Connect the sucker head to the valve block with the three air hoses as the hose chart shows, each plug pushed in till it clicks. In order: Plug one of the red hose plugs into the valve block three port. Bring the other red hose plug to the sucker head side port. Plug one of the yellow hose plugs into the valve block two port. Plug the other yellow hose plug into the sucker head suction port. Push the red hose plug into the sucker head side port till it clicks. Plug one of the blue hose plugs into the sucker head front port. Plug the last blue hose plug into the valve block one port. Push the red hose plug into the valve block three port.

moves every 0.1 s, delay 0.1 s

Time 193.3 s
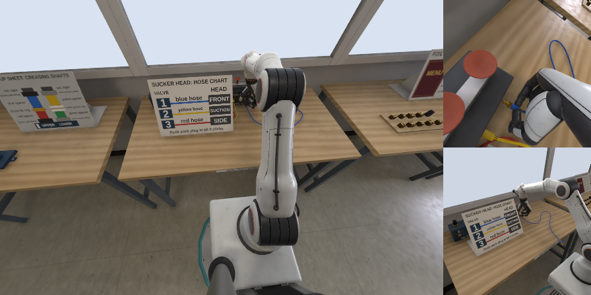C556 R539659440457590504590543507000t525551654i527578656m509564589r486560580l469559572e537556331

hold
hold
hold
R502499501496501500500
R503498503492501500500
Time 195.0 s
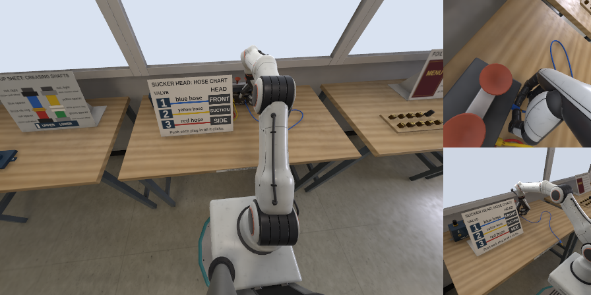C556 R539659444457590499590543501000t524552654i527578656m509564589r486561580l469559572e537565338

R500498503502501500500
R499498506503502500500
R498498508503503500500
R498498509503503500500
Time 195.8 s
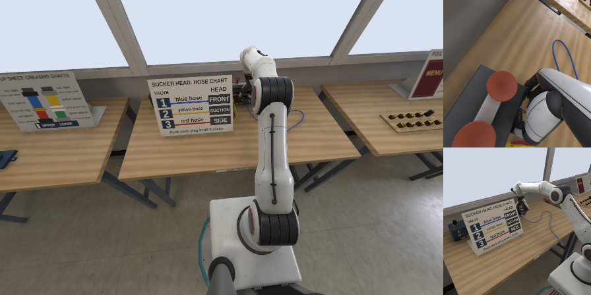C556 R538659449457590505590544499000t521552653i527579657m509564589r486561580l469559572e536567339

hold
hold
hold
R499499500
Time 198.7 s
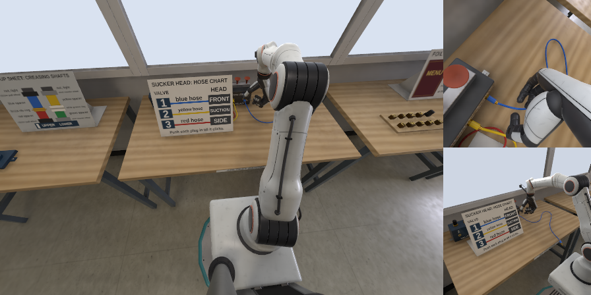C556 R544648433445584501583554510014t524542654i524592656m509562606r486557594l470556584e542549323

R503499493500497499500
R506498488501493498500
R508496483501489497500
R510495479501487496500
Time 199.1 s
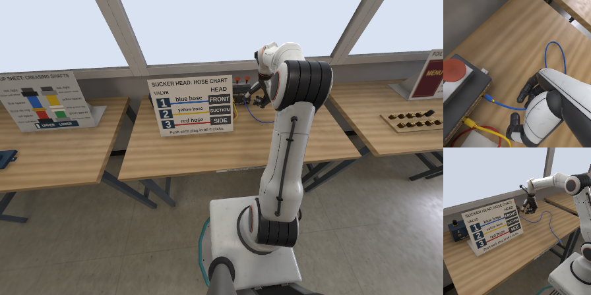C556 R546648429447585498584553516014t524542654i524592656m509562606r486557594l470555584e543548321

R511495477502485495500
R512495475502483494500
R511496476502482494500
R511496476502482495500
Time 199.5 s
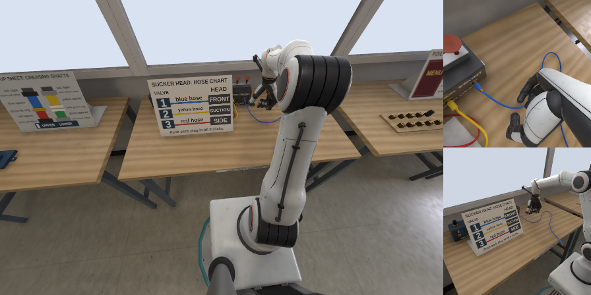C556 R551646419455589489581546537014t524542654i524593656m509562606r486557594l470555584e543542313

R510497477502482496500
R508497478502483496500
R507497479502483496500
R507497480503482497500
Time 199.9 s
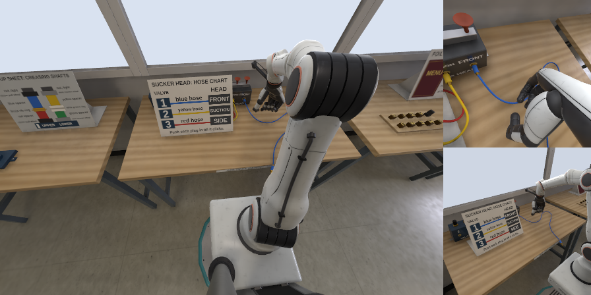C556 R555645409465592481570539560014t524542654i524593656m509562606r486557594l470555584e543536303

R506498480503482498500
R506499480503482497500
R506499481504483497500
R505499482504482498500
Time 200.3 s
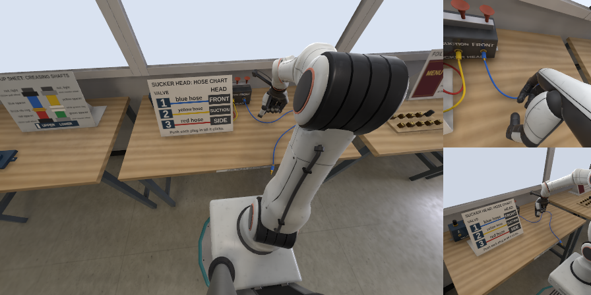C556 R558645401476594477552533579014t524542654i524593656m509562606r486557594l470555584e543533295

R504499482504482499500
R505499483503483498500
R505499483504483498500
R505500483504482499500
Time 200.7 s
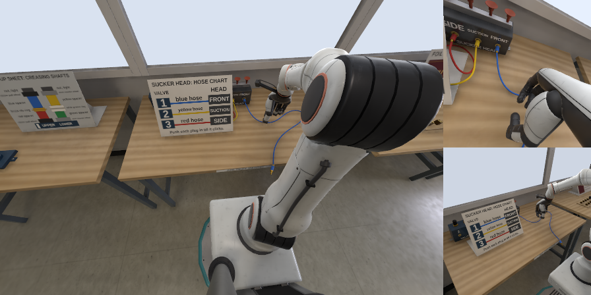C556 R561645394485596477530527591014t524542654i524593656m509562606r486557594l470555584e542530287

R504500483504482499500
R504500484504483499500
R504501484503483500500
R504501485503483500500
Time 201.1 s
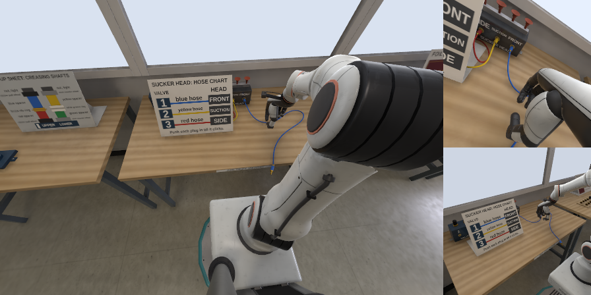C556 R563645387493598480505520598014t524542654i524593656m509562606r486557594l470555584e542529280

R504501485503483500500
R503501484503483500500
R504501484503483500500
R504502483503483500500
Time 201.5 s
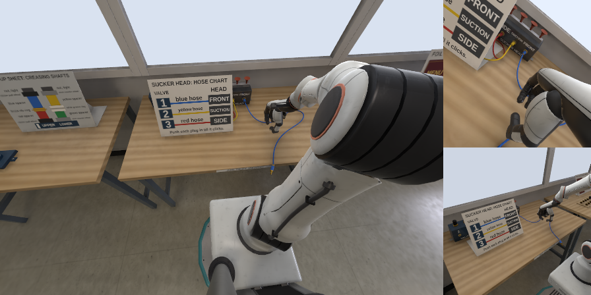C556 R565646381499599484479516597014t524542654i524593656m509562606r486557594l470555584e542529277

R504503482502482501500
R504502482502482501500
R504503482502482501500
R503503481502482501500
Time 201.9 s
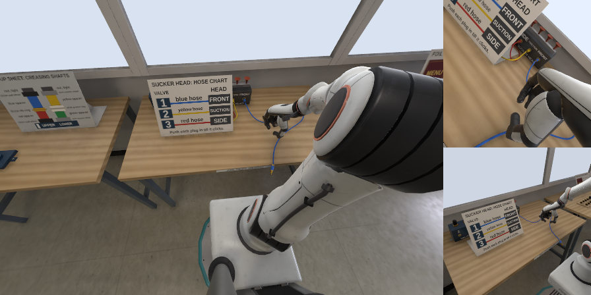C556 R567647373502599489454511588014t524542654i524593656m509562606r486557594l470555584e542528275

R503504481501481501500
R504504480500481501500
R504505479500482501500
R503505478500482501500
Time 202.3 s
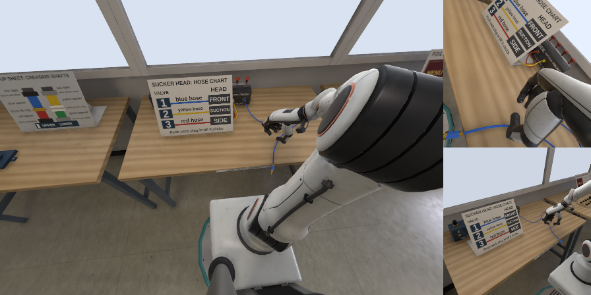C556 R568649365504600493431508572014t524542654i524593656m509562606r486557594l470555584e544529276

R503505477499482501500
R503506476498481502500
R502507474498481502500
R502507474498482501500
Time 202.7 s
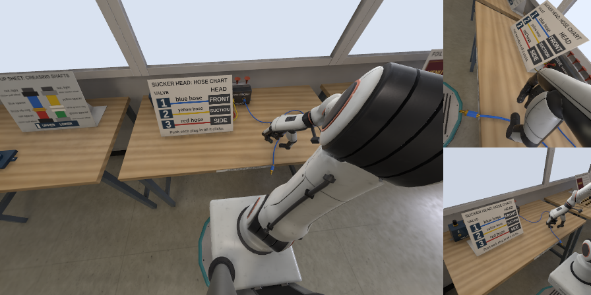C556 R569651356504600496414506550014t524542654i524593656m509562606r486557594l470555584e545529277

R502506476498484501500
R501506478497485501500
R501505482497488501500
R501504487498492501500
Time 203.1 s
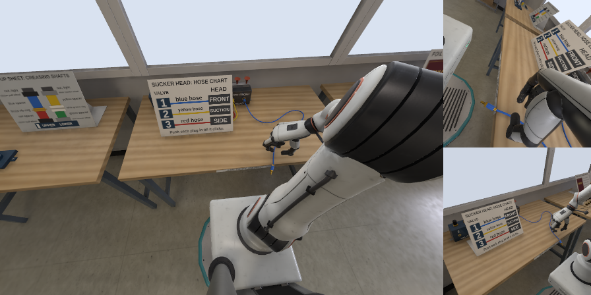C556 R570654346504600496404505528014t524542654i524593656m509562606r486557594l470555584e547529278

R501502493498496501500
R500501497
hold
hold
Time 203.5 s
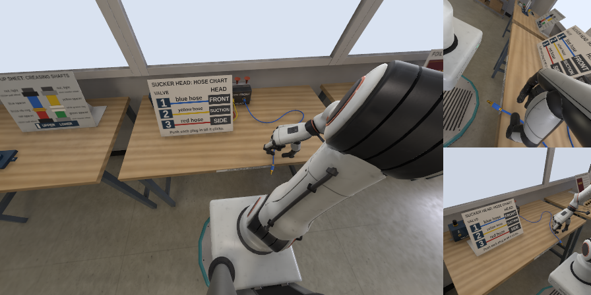C556 R570655343503600495403504523014t524542654i524593656m509562606r486557594l470555584e548529279

hold
hold
hold
R500500500
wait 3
R499505502499501501500
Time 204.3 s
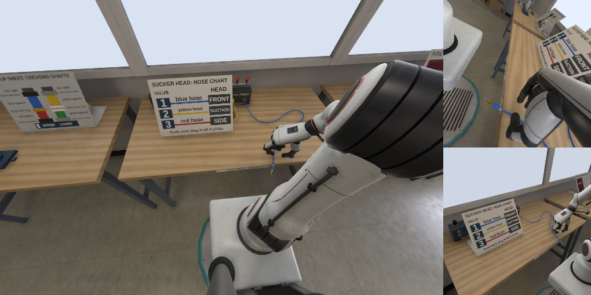C556 R570655343503600494403504523014t524542654i524593656m509562606r486557594l470555584e548530279

R498511504497502503500
R498517505496503504500
R499520504497504504500
R500518502498503503500
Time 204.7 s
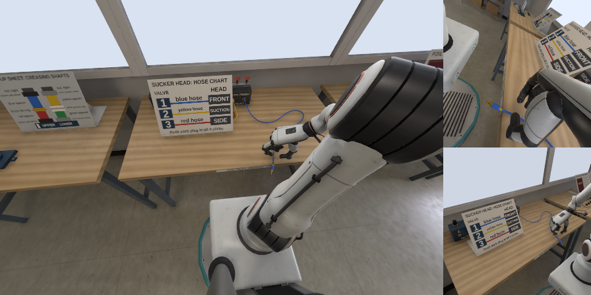C556 R569660345498599490404501526014t524542654i524593656m509562606r486557594l470555584e552531284

R500515500
R499512500
R499512499
R500510499
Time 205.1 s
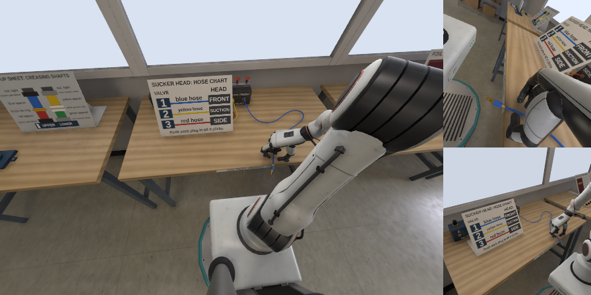C556 R569667345496599488404499528014t524542654i524593656m509562606r486557594l470555584e557533290

R500507499
R500505500
R499505500
hold
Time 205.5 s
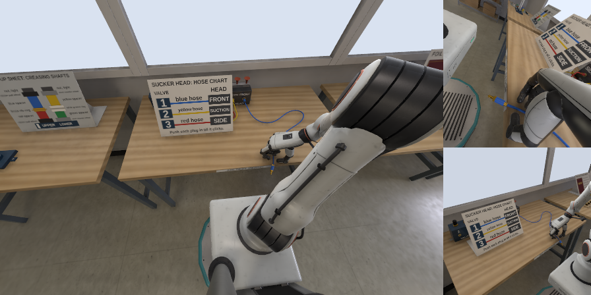C556 R569670345496599488404499528014t525542654i524592656m509562606r486557594l470555584e558534292

hold
R500503499t500502500i500498500m500500498r500500499l500500499
R500504499t500506499i501494499m500500496r500500496l501501497
R500505500t501510498i502491497m500499495r500500496l501501496
Rt501509498i502491497m500500495r500500496l501501496
R499503499t501507498i501494498m500500495r500500496l501501497
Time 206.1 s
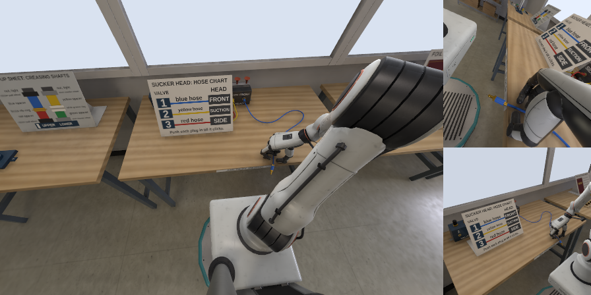C556 R569671345496599489404499528005t525547652i526587654m509561601r486557590l470556581e559534292

Rt500505500i500496500m500500496r500501496l501501497
Rt500504500i500496500m500500496r500501496l500501497
Rt500504500i500496500m500500496r500501496l500501497
Rt500505500i501495500m500500496r500501496l500501497
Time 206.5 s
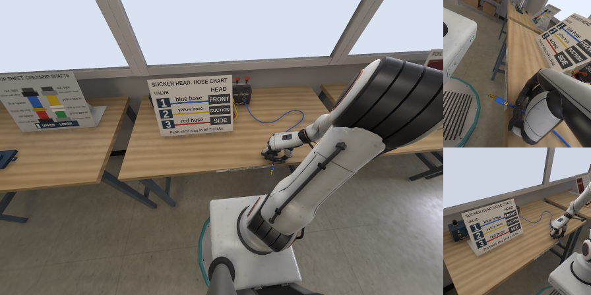C556 R569671345496599489404499528000t526555650i527579652m509561595r486558585l470558577e559534292

Rt500506500m500501496r499501496l500501497
Ri501495499r499501497l500501497
R500501499t500507498i501494498m500502498r499502498
R500495499t500507498i501493498
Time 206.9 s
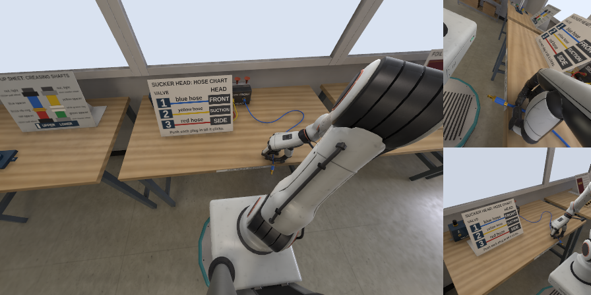C556 R569671345496599489404499528000t526556651i527578654m509562590r486559581l469559573e559534292

R499488500r500502499
R498483505500501500500t500508497i501492497
R496483510500503500500t500507497i501493497
R494490515500506500500t500504499i500496499m500501499
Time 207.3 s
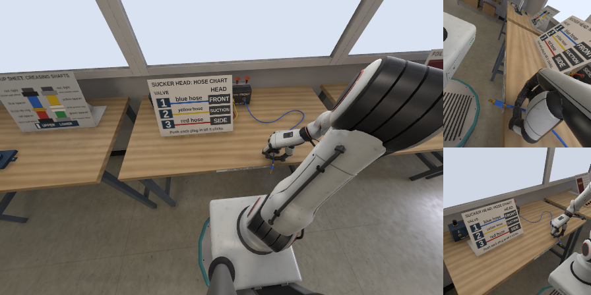C556 R569667346496599489404499529000t525557653i527578655m509564589r486561579l469559572e557533290

R492496518500508500500t500503499i500497499
R491499521500510500500t500504499i501496499
R490499522501511500500t500506498i501495498
R491500521501511500500t500507497i501493497
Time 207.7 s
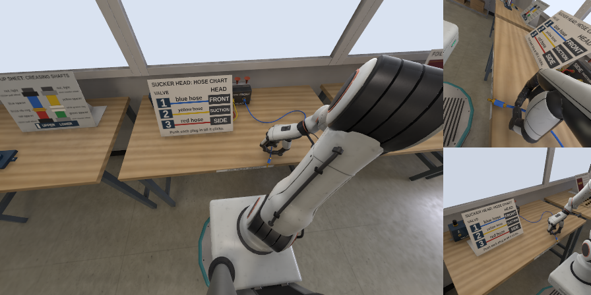C556 R565664354495599489408500539000t525556654i526578656m509564588r486561579l469559572e555533290

R492500518501510500500t500508496i501492496
R494499515501509500500t501509495i502491495
R495501510502506500500t501511495i502490495
R497510505502503500500
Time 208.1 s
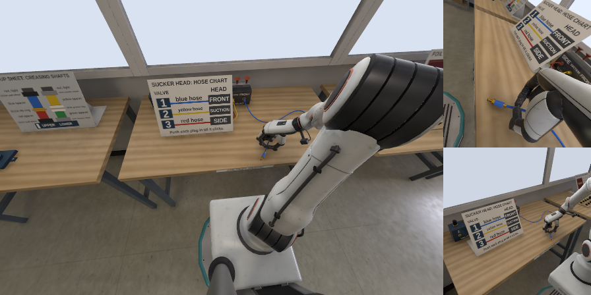C556 R562664362494599489415500553000t525557654i526578656m509564588r486561579l469559572e554533291

R499518501501501500500i502490494
R501514499t501510495i502490495
Ri502489494
Rt500509495i501490495
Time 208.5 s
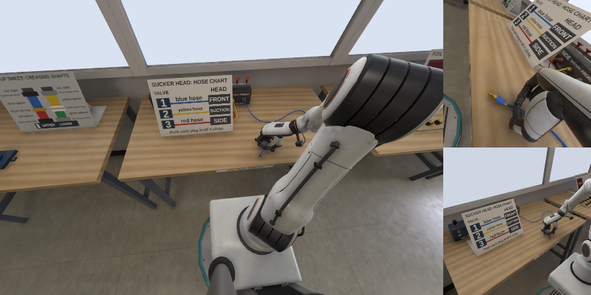C556 R561670363493599490416500555000t525557654i527578657m509564588r486561579l469559572e556534294

Rt500506497i501494497
Rt500505498i501495498
hold
hold
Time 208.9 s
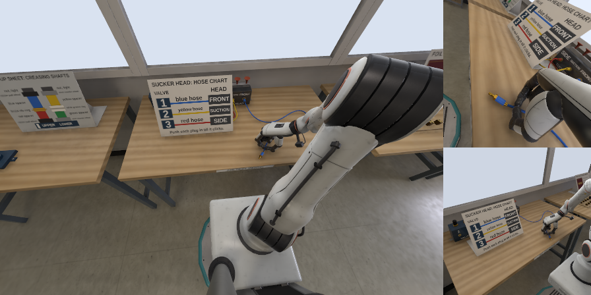C556 R561669363493599491416500555000t525557655i527578657m509564588r486561579l469559572e556534294

Rm500500501
Rt500500498i500499498m500499504r500499502l501499502
Rt499491499i498508499m500499508r500497509l501497507
Rt499485501i498513499m500497512r500498508l501498508
Ri498512501m499499507r500499505l501498509
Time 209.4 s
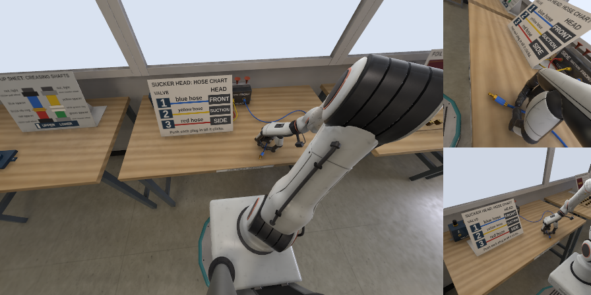C556 R561669363493599491416500555000t525552654i526583656m509563595r486558585l470557577e556534294

Rt500493500r500500503
Ri500502500m500500503r500500503
Rm500499505r500500503l500500502
Rm500500503r500500503
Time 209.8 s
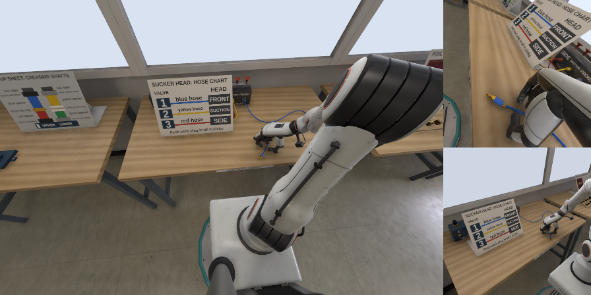C556 R561669363493599491416500555014t524542654i524592657m509562602r486558590l470556584e556534294

Rm500501502
Rr500499502
hold
Rm500500501
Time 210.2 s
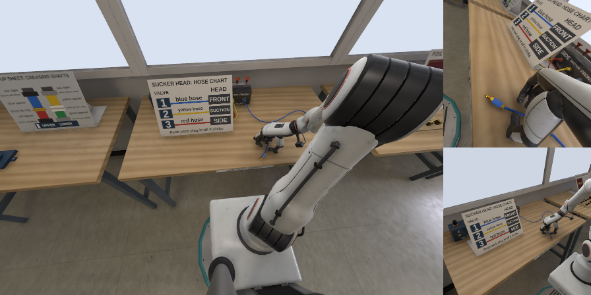C556 R561669363493599491416500555014t524541654i525592656m509562605r486557593l470556585e556534294

hold
R499500498
R496498492501501500500
R493497486501503499500
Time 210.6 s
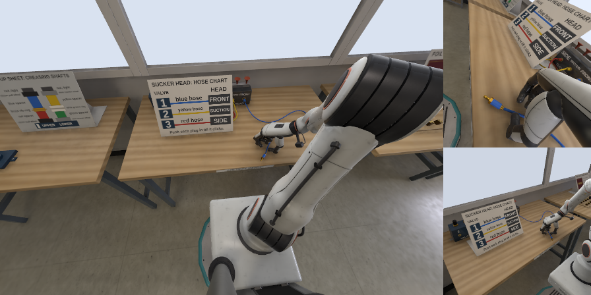C556 R561670363493599491417499555014t524541654i525592656m509562605r486557594l470556585e555534294

R492497483502503499500
R493499483502503499500
R494501487
R495503491
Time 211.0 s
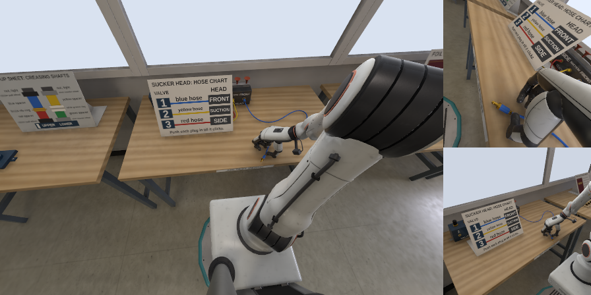C556 R558669356494600494419499559014t524541654i525592656m509562605r486557594l470556585e551531287

R497504496
R498504498
R499503499
Rt500499501
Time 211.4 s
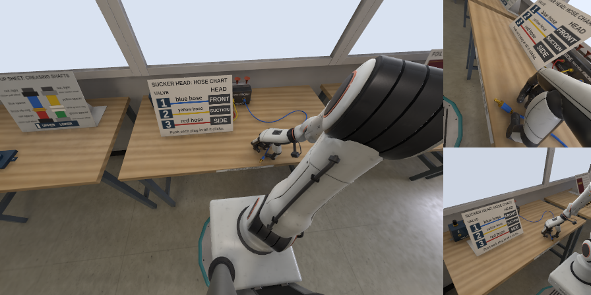C556 R557670355494600494419499559013t524542654i525592656m509562605r486557594l470556585e551531286

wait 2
R501497497500501500500t500499502i499501501
R501493493500502500500
R501493488500504500500
R501497486500505500500t500500499i500499500
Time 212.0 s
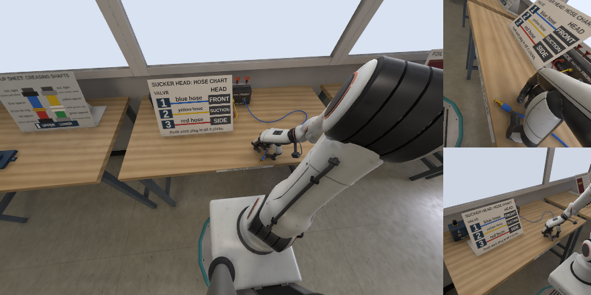C556 R557669353494600494420499560015t524541655i524592657m509562605r486557594l470556585e550530284

R500503488500504500500
R500506493499502499500
R500506497499501499500
R500504499
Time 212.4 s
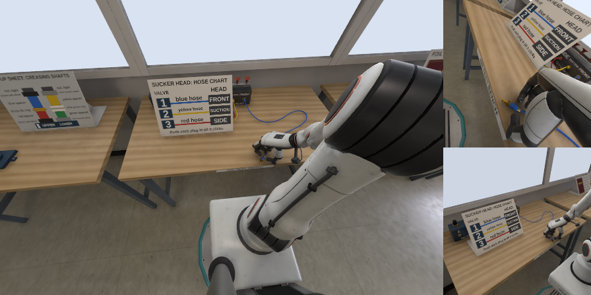C556 R558670349494600494424500565015t524541655i524592657m509562605r486557594l470556585e548530280

R500503499500500500500
hold
Rt500501501
Ri500501501
Rt500502501i500498501
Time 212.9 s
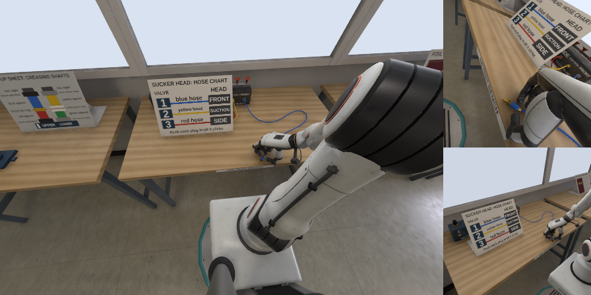C556 R558670349494600494424499565014t524542654i525592656m509562605r486557594l470556585e548530281

R499504499t500504500i500496500
R498505498
Ri500496501
R499504497t500502501i500496501
hold
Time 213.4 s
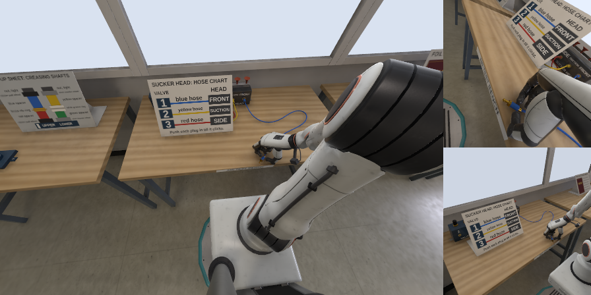C556 R557670349494600494424499565008t524545654i525588656m509562605r486557594l470556585e548530280

R499504498t501502501i501496501
Rt501503501i500496501
Ri500496501
R500500498t500503501i500496501
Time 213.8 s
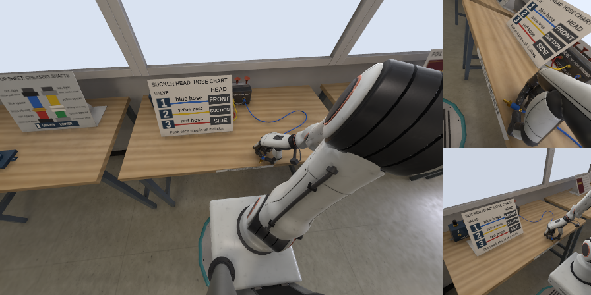C556 R557670348494600494424499565003t524548654i526583656m509562605r486557594l470556585e548530280

R500496498t500503501i500496501
R499493499t500499500i500500499
R499490500t501505497i501495496m500500498r500501498l500500498
R500487500t502512494i502489494m500499495r500500496l501500496
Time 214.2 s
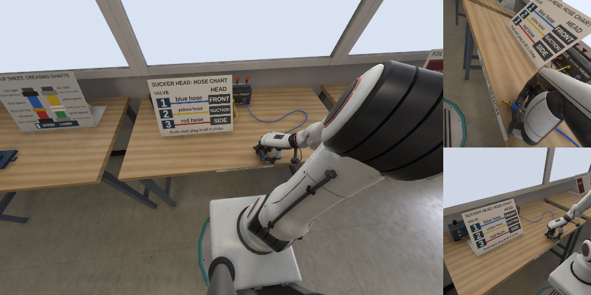C556 R557668348494600494424500565001t524549655i526581656m509562605r486557594l470556585e547529279

R501485500t502516493i503485493r500500496
R500483500t501512495i502488495m500500495r500500496l501501496
R500483500t499499503i499501504m500501505r500500504l500500503
R500489500t499500503i499501504
